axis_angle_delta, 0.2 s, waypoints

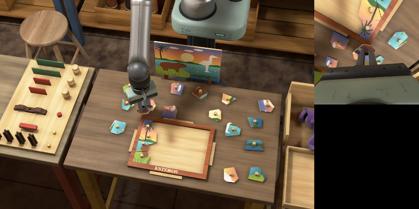R 560 -122 64, 0 0 -100, 57 -82 0, 11. Base. Camera 1502 222 1480, -55 -17 -81, -22 97 -5

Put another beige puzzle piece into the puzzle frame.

position: 2.4 4.2 0.0; rotation: 0.08 -0.12 0.99 3.5; gripper: 0.9
base: 0.0 0.0 0.0
